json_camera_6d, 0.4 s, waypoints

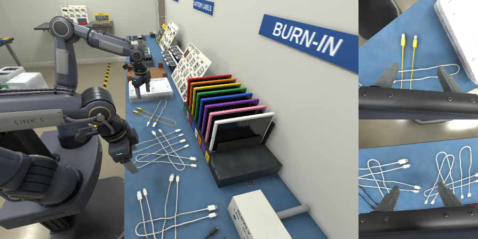R -148 124 529, 16 69 70, -24 -66 71, 78. L -202 -148 934, -2 77 64, 41 -58 70, 79. Base. Camera 607, 1 -77 -64
{"right": {"position": [-0.148, 0.124, 0.529], "rotation": [-0.957, 0.282, -0.061, -0.241, -0.662, 0.709], "gripper": 0.078}, "left": {"position": [-0.202, -0.148, 0.934], "rotation": [-0.910, -0.278, 0.308, 0.415, -0.578, 0.703], "gripper": 0.079}, "base": [0.000, 0.000, 0.000]}

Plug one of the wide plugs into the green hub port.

{"right": {"position": [-0.137, 0.111, 0.567], "rotation": [-0.941, 0.337, 0.011, -0.237, -0.684, 0.690], "gripper": 0.067}, "left": {"position": [-0.189, -0.119, 0.919], "rotation": [-0.745, -0.432, 0.508, 0.667, -0.469, 0.579], "gripper": 0.068}, "base": [0.000, 0.000, -0.001]}
